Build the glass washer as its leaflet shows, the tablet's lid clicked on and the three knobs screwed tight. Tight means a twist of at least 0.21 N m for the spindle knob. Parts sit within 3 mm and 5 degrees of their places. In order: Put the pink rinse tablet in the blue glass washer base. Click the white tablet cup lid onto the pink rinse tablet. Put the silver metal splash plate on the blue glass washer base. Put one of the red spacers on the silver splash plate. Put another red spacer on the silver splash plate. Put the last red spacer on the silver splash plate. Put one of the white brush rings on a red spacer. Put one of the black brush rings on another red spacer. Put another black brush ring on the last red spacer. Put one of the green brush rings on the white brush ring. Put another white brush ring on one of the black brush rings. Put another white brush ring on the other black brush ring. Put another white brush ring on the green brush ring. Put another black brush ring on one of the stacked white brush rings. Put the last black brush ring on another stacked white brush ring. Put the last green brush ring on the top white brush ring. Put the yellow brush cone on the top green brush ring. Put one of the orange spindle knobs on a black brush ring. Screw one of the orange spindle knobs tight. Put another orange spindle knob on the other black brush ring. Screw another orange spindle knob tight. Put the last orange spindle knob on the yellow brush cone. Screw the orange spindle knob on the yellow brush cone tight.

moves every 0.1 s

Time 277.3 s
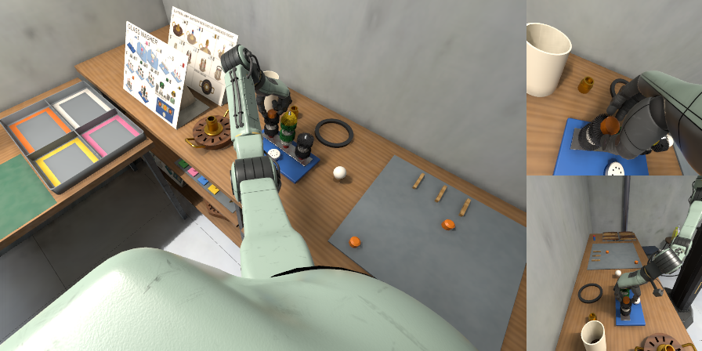C556 R507655426499600499590502544037t519528648i531584650m508584650r487548577e495620326

R501500499500468501500t500501500r500500503
R501500499500463501500
R501499499501462500500
R501500499501461500500
R501501500500462501500
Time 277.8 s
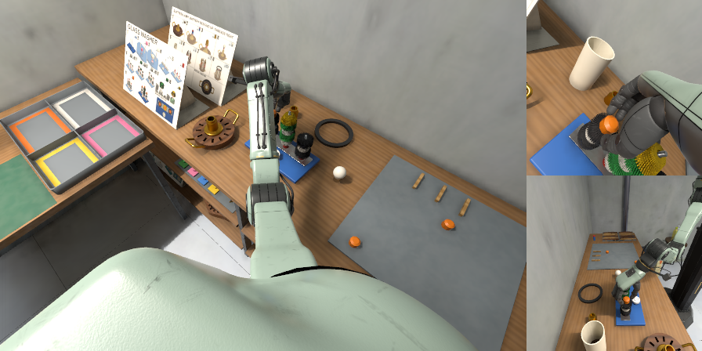C556 R507655426500600498548501588036t519529648i531584650m508584650r487548579e504633318

R501500500500462501500
R501500500500462501500
R501500500500463501500
R500500501500463501500
R500500500500468502500t500502501i500496500m500496500
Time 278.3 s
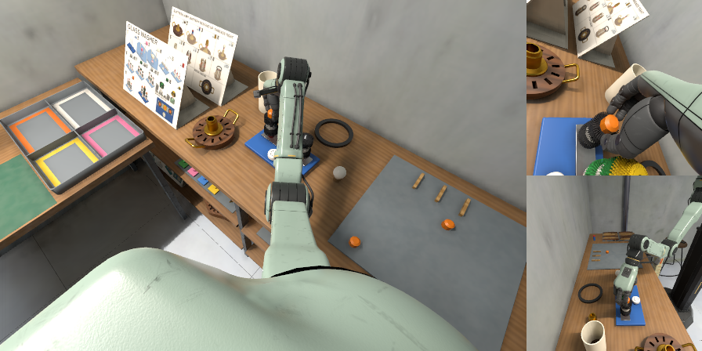C556 R507655425502600498477502597036t519529648i531584650m508584650r487548579e514631319

R500499500500477502500t500504501i500495500m500494500
Rt500504500i500495500
R500499500500504501500t501504499m500498499
R500500500500518500500t501512497i499494499m500495498r500500498
R499500499500530500500t501513497i499493498m499494498r500500496
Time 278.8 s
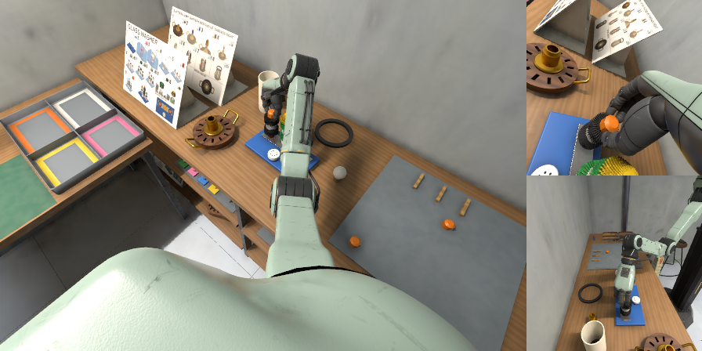C556 R507655425501600499458501591027t519533648i531579650m508579650r487548579e516630320

R499499500500536500500t501512497m499494498
R499500500500537500500t502512497i499493498r500500496
R500500500500538499500r500500497
R500500501500538499500t502509498i499494499m500496499r500500497
R499500501500537499500t502508498i499495499r500500497
